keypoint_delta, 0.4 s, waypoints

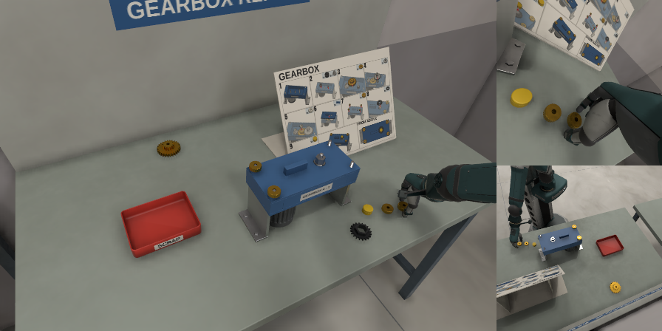R 442 682 575, 0 100 0, 18 0 98, 25, tips 15 19 124, 15 75 126, 6 44 74. Base. Camera 699, 2 69 73, 100 -3 0

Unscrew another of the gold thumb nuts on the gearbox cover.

R476394501501500495499500504t500500500i500499500m500500500 B500500500
